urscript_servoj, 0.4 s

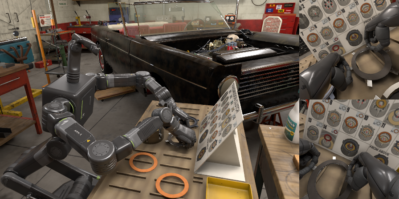R joints 88 37 -70 93 -127 70 -110, 654 -125 24, 5 31 -95, 99 -16 0, 0, tips 17 40 106, 19 50 107, 7 44 69, -10 41 61, -21 40 55. L joints 100 24 -89 89 57 -58 68, 633 -8 17, 3 -24 -97, -98 18 -7, 0, tips 17 -40 106, 19 -50 107, 7 -44 68, -10 -41 60, -21 -41 55. Torso joints 147. Base. Camera 589 -1014 642, -11 91 -40, 99 11 -3
servoj([1.5366, 0.6457, -1.2191, 1.6147, -2.2244, 1.2184, -1.9245]) # right
rq_move(255) # right
set_thumb([0.017, 0.040, 0.106]) # right
set_index([0.019, 0.050, 0.107]) # right
set_middle([0.007, 0.044, 0.069]) # right
set_ring([-0.010, 0.041, 0.061]) # right
set_little([-0.021, 0.040, 0.055]) # right
servoj([1.7408, 0.4196, -1.5475, 1.5542, 0.9940, -1.0092, 1.1787]) # left
rq_move(255) # left
set_thumb([0.017, -0.040, 0.106]) # left
set_index([0.019, -0.050, 0.107]) # left
set_middle([0.007, -0.044, 0.068]) # left
set_ring([-0.010, -0.041, 0.060]) # left
set_little([-0.021, -0.041, 0.055]) # left
set_torso([0.147])
set_base([0.000, 0.000, 0.0000])

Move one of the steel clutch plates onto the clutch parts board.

servoj([1.5320, 0.6463, -1.2211, 1.6117, -2.2262, 1.2131, -1.9262]) # right
set_thumb([0.017, 0.042, 0.105]) # right
set_index([0.020, 0.049, 0.106]) # right
set_middle([0.007, 0.044, 0.068]) # right
servoj([1.7442, 0.4216, -1.5508, 1.5528, 0.9945, -1.0164, 1.1681]) # left
set_thumb([0.018, -0.042, 0.105]) # left
set_index([0.020, -0.048, 0.106]) # left
set_middle([0.007, -0.044, 0.069]) # left
set_ring([-0.010, -0.041, 0.061]) # left
set_little([-0.021, -0.040, 0.055]) # left
